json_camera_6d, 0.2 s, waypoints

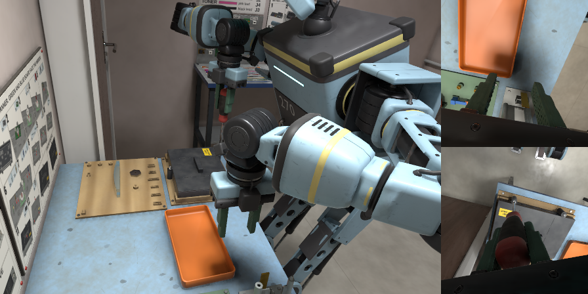R 8 -118 949, -11 88 46, 69 40 -60, 29. L 32 157 633, -9 87 48, 96 -6 28, 50. Base. Camera 1399, 9 -87 -48
{"right": {"position": [0.008, -0.118, 0.949], "rotation": [0.719, -0.250, 0.649, 0.686, 0.404, -0.604], "gripper": 0.029}, "left": {"position": [0.032, 0.157, 0.633], "rotation": [-0.275, -0.488, 0.828, 0.957, -0.061, 0.282], "gripper": 0.050}, "base": [0.000, 0.000, 0.000]}

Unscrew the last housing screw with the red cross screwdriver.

{"right": {"position": [0.009, -0.124, 0.947], "rotation": [0.399, -0.395, 0.827, 0.911, 0.272, -0.310], "gripper": 0.000}, "left": {"position": [0.031, 0.156, 0.634], "rotation": [-0.275, -0.488, 0.828, 0.957, -0.061, 0.282], "gripper": 0.050}, "base": [0.001, -0.001, 0.001]}
